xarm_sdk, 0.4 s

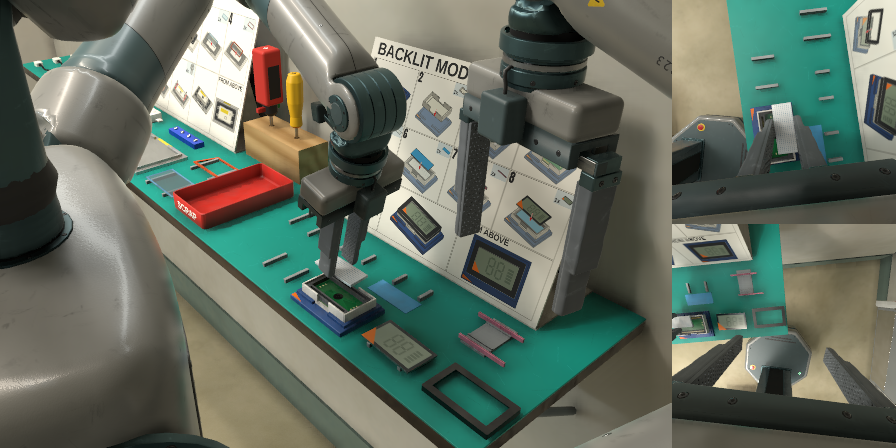R 442 14 229, 0 0 -100, 0 -100 0, 128. L 407 309 62, 0 30 -96, 97 23 7, 30. Camera 90 -356 550, 37 78 -50, 90 -43 -1
right.set_servo_cartesian([441.6, 13.6, 229.3, 179.9, 0.2, 0.0])
right.set_gripper_position(850)
left.set_servo_cartesian([406.8, 309.0, 61.9, 175.6, -16.6, 104.5])
left.set_gripper_position(198)

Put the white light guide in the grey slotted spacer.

right.set_servo_cartesian([441.5, 14.0, 229.4, 179.9, 0.1, 0.0])
left.set_servo_cartesian([396.0, 292.8, 51.5, 175.3, -13.9, 104.7])
left.set_gripper_position(139)
